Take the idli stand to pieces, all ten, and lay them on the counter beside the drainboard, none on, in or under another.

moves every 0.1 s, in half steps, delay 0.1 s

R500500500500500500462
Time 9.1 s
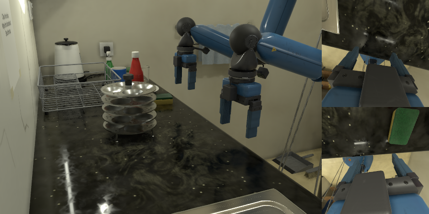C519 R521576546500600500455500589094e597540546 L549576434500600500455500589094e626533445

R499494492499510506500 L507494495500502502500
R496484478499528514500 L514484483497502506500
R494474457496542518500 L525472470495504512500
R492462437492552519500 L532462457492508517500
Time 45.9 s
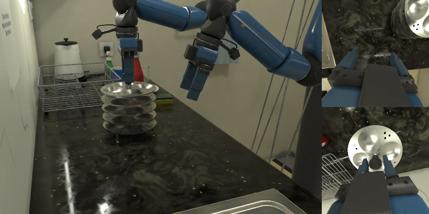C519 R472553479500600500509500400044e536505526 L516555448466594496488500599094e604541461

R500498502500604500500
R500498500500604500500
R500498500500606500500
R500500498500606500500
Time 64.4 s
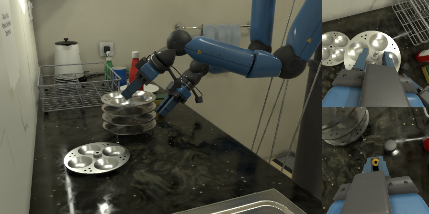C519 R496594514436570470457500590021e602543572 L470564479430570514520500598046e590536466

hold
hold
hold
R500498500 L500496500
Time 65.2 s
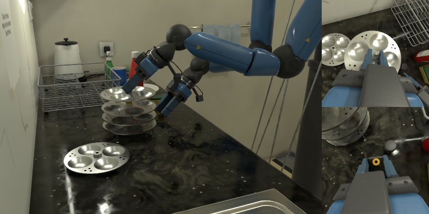C519 R497592514436570470457500590046e603542573 L470557479431571514520500598021e588536466

R506462499 L502420498
R500454496 L505424490
R497450492500496500500 L512448459500496500500
R493450485500492500500 L519474428500490500500
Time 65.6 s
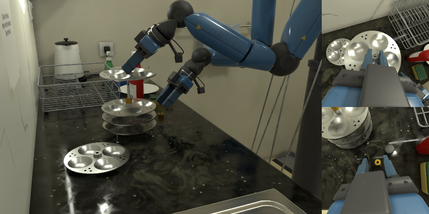C519 R497582513436570469456500590046e603542573 L471542475430570513519500598021e585534465

R490448479500492500500 L525494406500488500500
R484444474500492500500 L528504396500486500500
R482446474500490500500 L532508397500486500500
R480448474500490500500 L532506401498486500500
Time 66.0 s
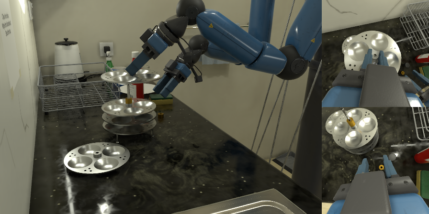C519 R494570508439570464450500587046e597543569 L478542453429570507509500600021e590536460

R479450472500492500500 L534512403498484500500
R477454466500490500500 L534524405500484500500
R478462462500488500500 L531540411500486500500
R478468460500488500500 L528556416500486500500
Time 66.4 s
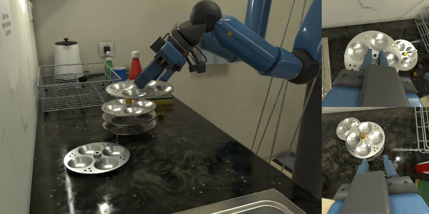C519 R489560501442571460443500582046e589542564 L485548432429571499498500600021e596538456

R478472460500488500500 L524570424500486500500
R478478462500488500500 L519576432500486500500
R481486466500490500500 L520582438498488500500
R483490472500492500500 L522586444498488500500
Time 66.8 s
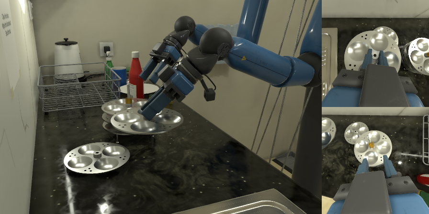C519 R485556493445571455437500578046e582541560 L489562418430571492489500599021e601539455

R488494479500492500500 L519578452500488500500
R492496483500494500500 L516564457500490500500
R493498489 L511546469500494500500
L506532480500496500500
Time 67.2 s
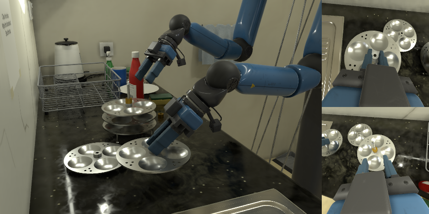C519 R482555488447571453433500575046e577540556 L493579407431571487481500598021e604540453

R500500500 L503516488
hold
hold
hold
hold
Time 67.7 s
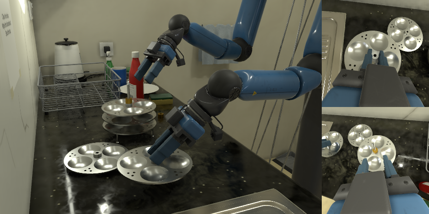C519 R482555488447571453433500575046e576540556 L494582405431571486480500598021e604540453

R491510491 L500508502
R480522480500498500500 L500518502
R469532471 L502524500
R463536466 L502528500
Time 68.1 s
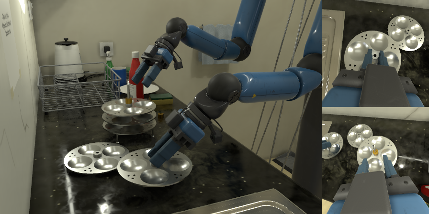C519 R478559484448571453433500574046e573539554 L494585406431571486480500598021e604540453

R467536471 L502530500
R474530479 L500524500
R481522486 L502518500
R487518491 L502514502
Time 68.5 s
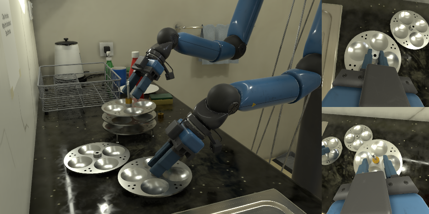C519 R471567478448571453433500574046e568536550 L494591405431571486480500598021e603540453

R492510495
hold
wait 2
R502500500500500500467 L500500500500500500525
hold
